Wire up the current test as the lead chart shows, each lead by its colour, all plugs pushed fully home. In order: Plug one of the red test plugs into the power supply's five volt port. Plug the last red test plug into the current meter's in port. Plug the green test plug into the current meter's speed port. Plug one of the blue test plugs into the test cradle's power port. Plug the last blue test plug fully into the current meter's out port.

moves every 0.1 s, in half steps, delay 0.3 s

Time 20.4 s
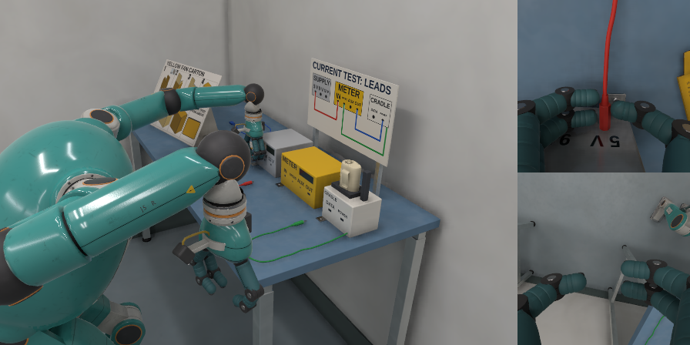C526 R486615380499600500429500570032t500474630i512524631m488524631e420584359 L492657607499600499454500589016t500517629i512485630m488484630e419608618

Lm500501500
hold
L498488501
L497470499
L485456491
L464452479
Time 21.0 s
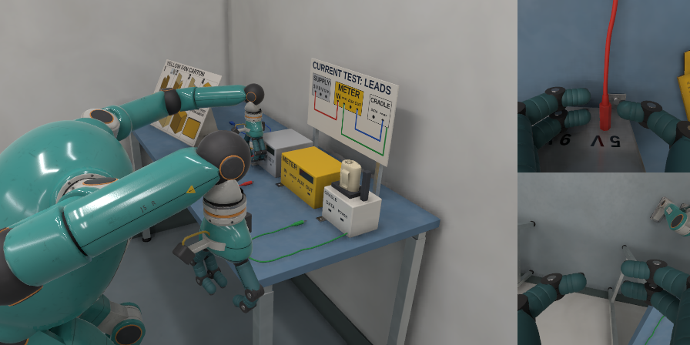C526 R486615380499600500429500570032t500474630i512524631m488524631e420584359 L492657607499600500454500589024t500521629i512480630m488480630e419608618

L456458461501498497500
L465470439
L482486418500498500500e513492494
L500500405498496501500e534496482
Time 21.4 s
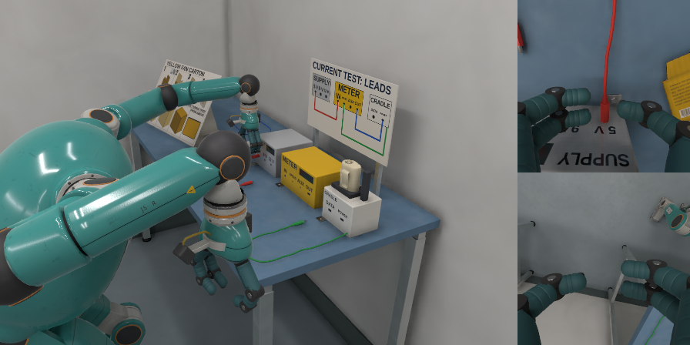C526 R486615380499600500429500570032t500474630i512524631m488524631e420584359 L487648604500600500453500588024t500521629i512480630m488480630e417605619

Re497498499 L509516405498494501500
L510528407
L505542421499496503500e540522477
L507534439500496500500
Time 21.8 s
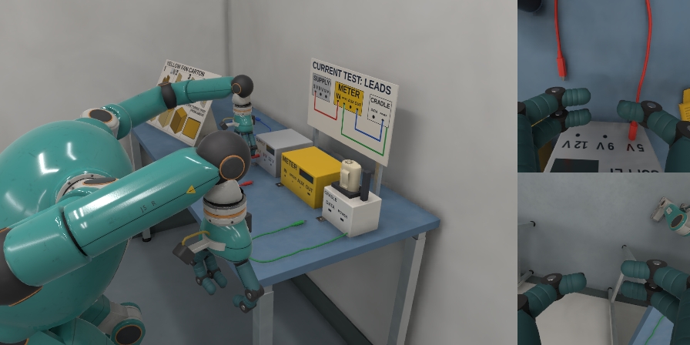C526 R486614380500600500429500570032t500474630i512524631m488524631e420584359 L485645586501600500451500587024t500521629i512480630m488480630e418603619

L503530463
L501516484
hold
hold
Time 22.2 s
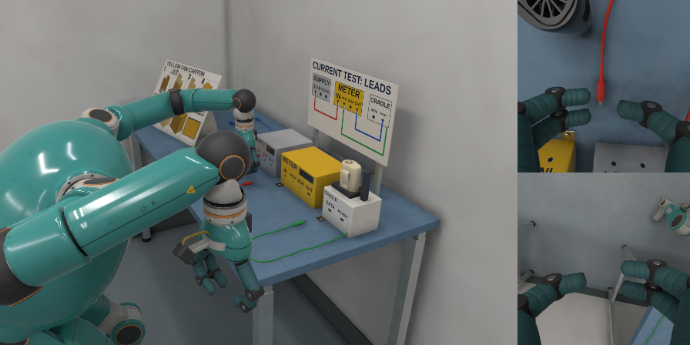C526 R486615380499600500429500570032t500474630i512524631m488524631e420584359 L486653570500600501449500586024t500521629i512480630m488480630e426607614

L501518502500498500500
L501536502
L501542502
L500536500
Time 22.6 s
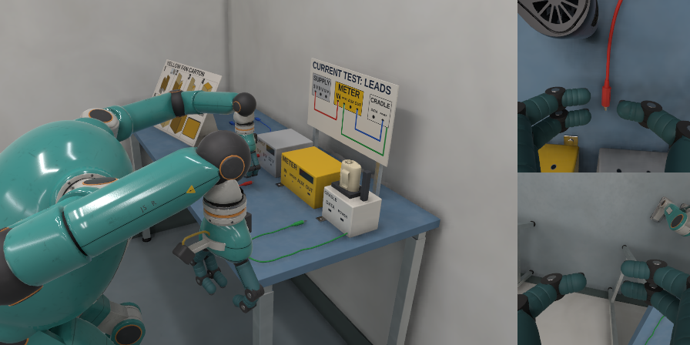C526 R486615380499600500429500570032t500474630i512524631m488524631e420584359 L486654569500600500449500586024t500521629i512480630m488480630e427609613

L500532500
L500530500
L500518500
hold
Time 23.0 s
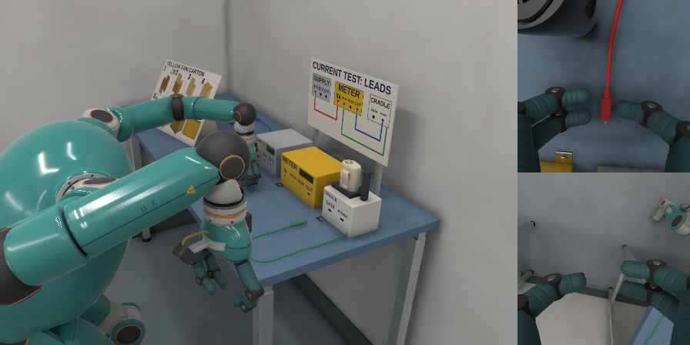C526 R486615380499600500429500570032t500474630i512524631m488524631e420584359 L486663569500600500448500585024t500521629i512480630m488480630e427612613

hold
Lt500495501i500504501m500504501
hold
L499502503t500496500i500505500m500505500
Lt500497500i500505500m500505500
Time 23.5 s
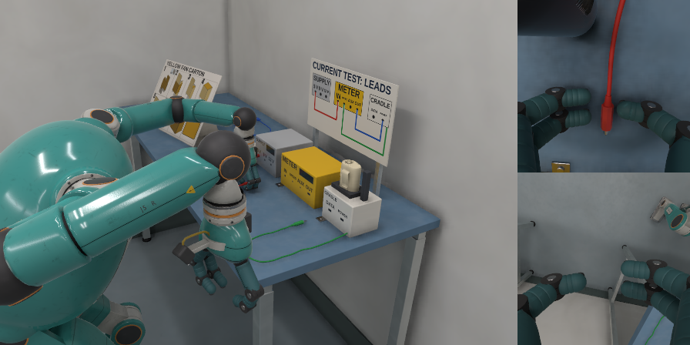C526 R486615380500600500429500570032t500474630i512524631m488524631e420584359 L486666569500600500448500585024t500521629i512480630m488481630e426614613

Lt500497500i500505500m500505500
Lt500497500i500505500m500505500
Lt500497500i500505500m500505500
Lt500496500i500505500m500505500
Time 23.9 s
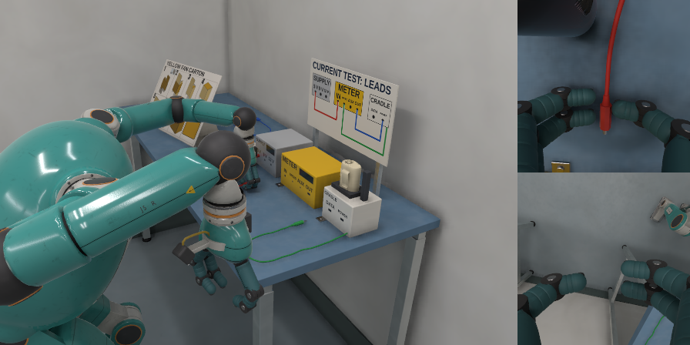C526 R486615380500600500429500570032t500474630i512524631m488524631e420584359 L486666570500600500448500585014t500516629i512485630m488486631e426614613

Lt500501500i500505500m500499500
L500504500i500505500m500499500
Lt500493496i500506497m500507497
L500500500t500485491i500510493m500513493
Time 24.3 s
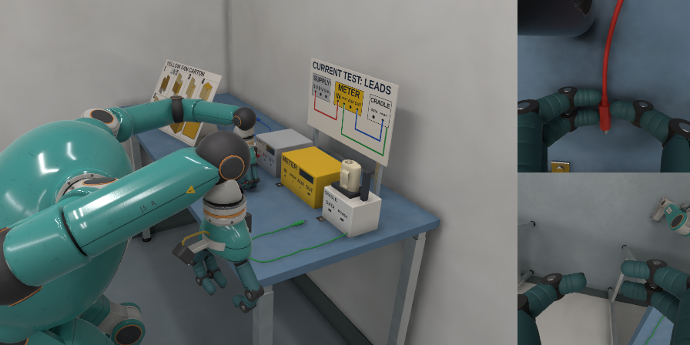C526 R486615380500600500429500570032t500474630i512524631m488524631e420584359 L486666570500600500448500585007t500514630i512490631m488489631e426614614

L498498501t500479486i500514490m500517490
L500494500i500515490m500517490
L500490500
L500486500
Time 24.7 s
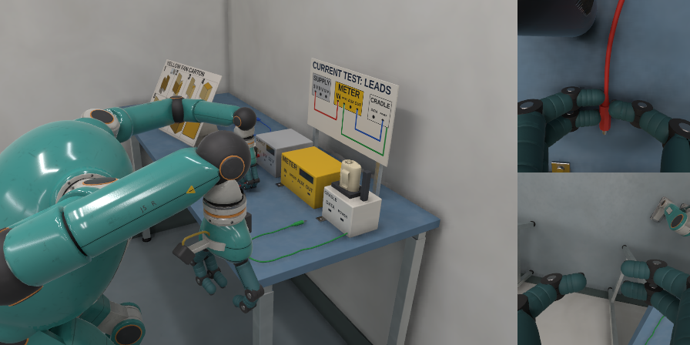C526 R486615380499600500429500570032t500474630i512524631m488524631e420584359 L486666569500600500448500585004t500513629i512493630m488491630e426614613

L500480500t500481487
L500474500
L500466500
L500462500
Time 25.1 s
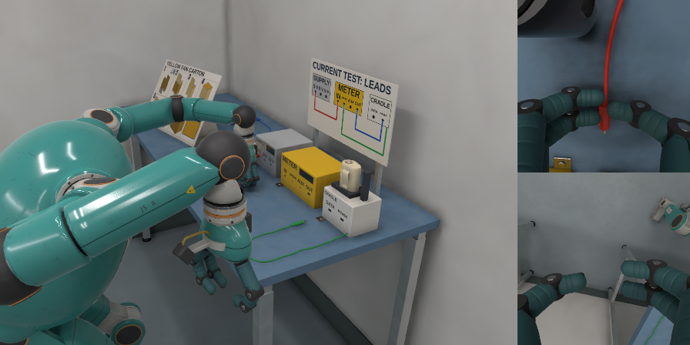C526 R486615380499600500429500570032t500474630i512524631m488524631e420584359 L486663569500600500448500585003t500512629i512493630m488491630e426613613

L500468500t500481486i500516490m500518489
L500484500
hold
hold
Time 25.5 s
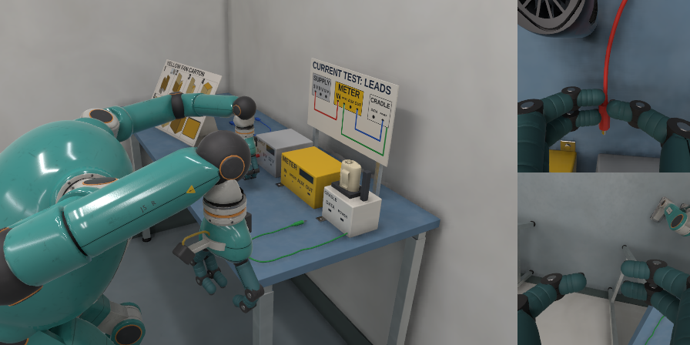C526 R486615380499600500429500570032t500474630i512524631m488524631e420584359 L486656569500600500448500585002t500511629i512493630m488491631e427610613

L525498511500512500500
L549498521498524501500
L570500514497530503500e542494467
L577502495498530505500
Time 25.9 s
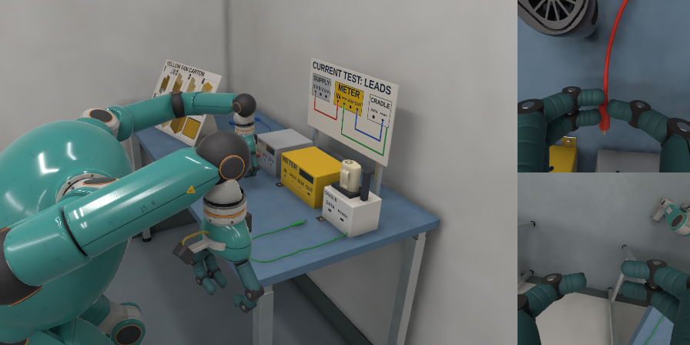C526 R486615380500600500429500570032t500474630i512524631m488524631e420584359 L487655570500600500449500586002t500512629i512493631m488491631e427610613

L564504477500514504500
L547506463501494502500
L536506459500482500500
L529506462500482500500
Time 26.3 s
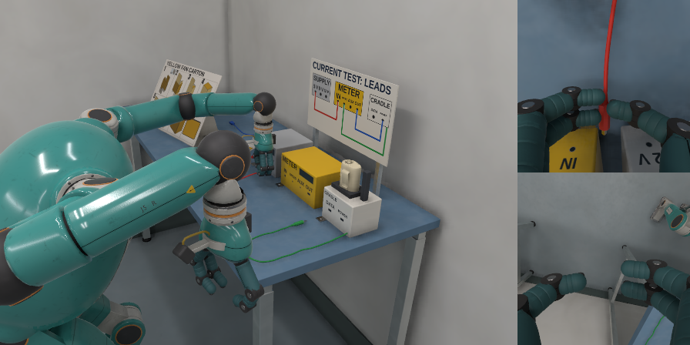C526 R486615380499600500429500570032t500474630i512524631m488524631e420584359 L501655571497600498467500594002t500512629i512493631m488491631e436609606

L516506477500490500500
L506502493501496497500
hold
hold
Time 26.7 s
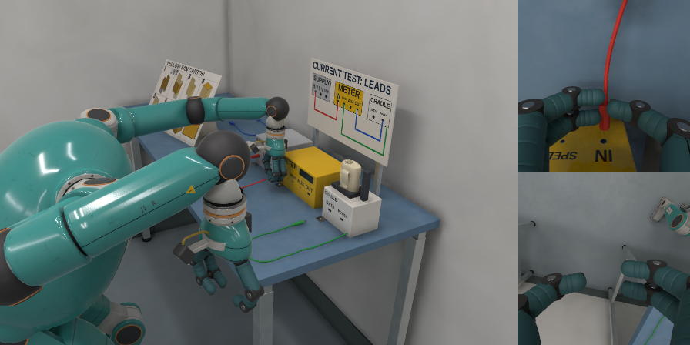C526 R486615380499600500429500570032t500474630i512524631m488524631e420584359 L509656563496600498458500591002t500512629i512493631m488491631e444610597

hold
L504500505
L509502511
L510502508
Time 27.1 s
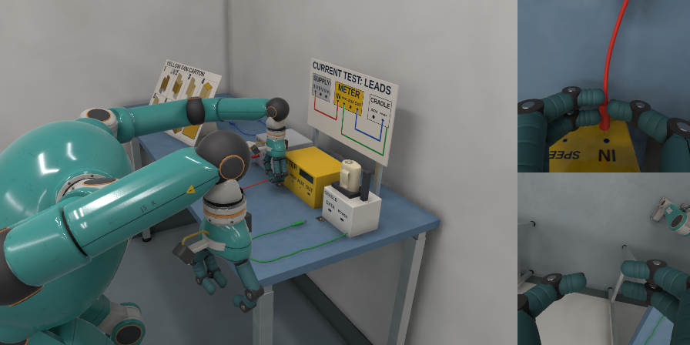C526 R486615380499600500429500570032t500474630i512524631m488524631e420584359 L509656563497600498457500590002t500512629i512493631m488491631e445610597

L509502505
L505502502501500497500
L505502502
L506502504
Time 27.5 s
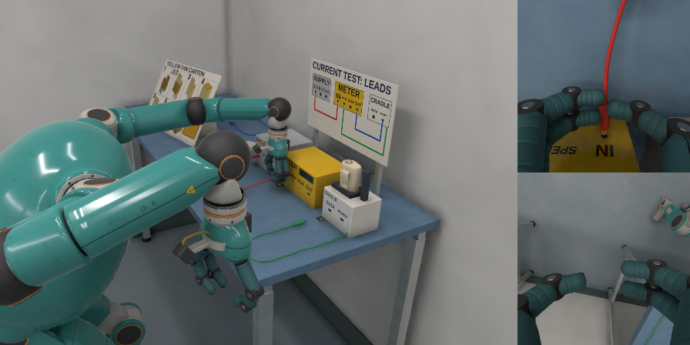C526 R486615380499600500429500570032t500474630i512524631m488524631e420584359 L511657565497600498457500590002t500512629i512493631m488491631e445610596

L509500505
L511500506
L514500507
L518500510
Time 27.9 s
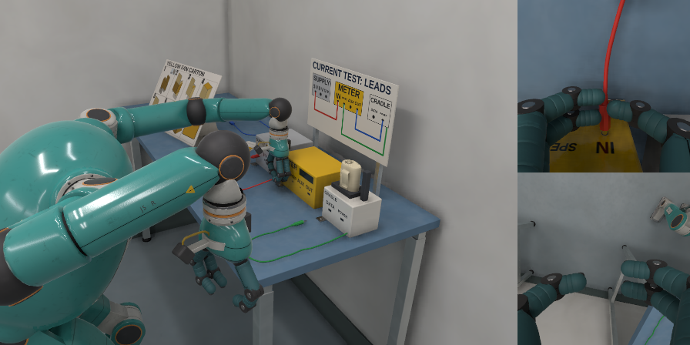C526 R486615380500600500429500570032t500474630i512524631m488524631e420584359 L512657565498600499457500590002t500512629i512493631m488491631e445610596

L520500511
hold
L512500508
L507500506
